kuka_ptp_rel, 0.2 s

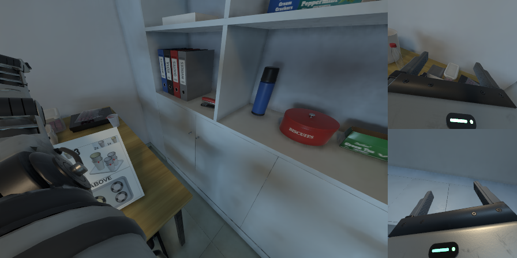R joints 81 114 -5 112 -2 -22 -94, 82 -425 901, 23 -2 97, -50 -86 10, 97. L joints 11 85 60 24 -11 -30 -151, 76 1002 437, -10 98 -14, 99 10 0, 110. Torso joints 396. Base. Head 38 35. Camera 109 54 537, 65 50 -57, 62 -79 0

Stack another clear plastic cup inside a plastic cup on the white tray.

SET_base({forward 55.9, left 0.0, turn_left 0.00})
